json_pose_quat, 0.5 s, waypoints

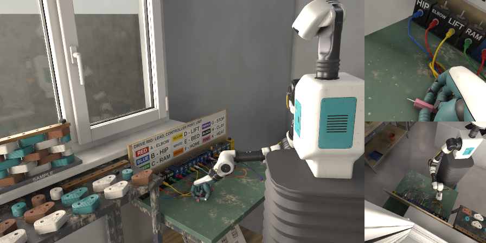R 433 -262 -5, 10 25 -96, 92 -39 0, 0, tips 18 35 105, 19 56 106, 7 43 72, -10 40 64, -21 39 58. Base. Camera 293 958 783, 16 -94 -30, -99 -15 -4
{"arm": {"position": [0.433, -0.262, -0.005], "rotation": [0.077, -0.826, -0.546, -0.114], "gripper": 0.000, "thumb": [0.018, 0.035, 0.105], "index": [0.019, 0.056, 0.106], "middle": [0.007, 0.043, 0.072], "ring": [-0.010, 0.040, 0.064], "little": [-0.021, 0.039, 0.058]}, "base": [0.000, 0.000, 0.000]}

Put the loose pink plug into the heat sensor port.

{"arm": {"position": [0.433, -0.267, 0.014], "rotation": [0.087, -0.835, -0.530, -0.122], "thumb": [0.021, 0.057, 0.092], "index": [0.024, 0.036, 0.093], "middle": [0.007, 0.043, 0.067], "ring": [-0.010, 0.040, 0.060], "little": [-0.021, 0.039, 0.054]}}
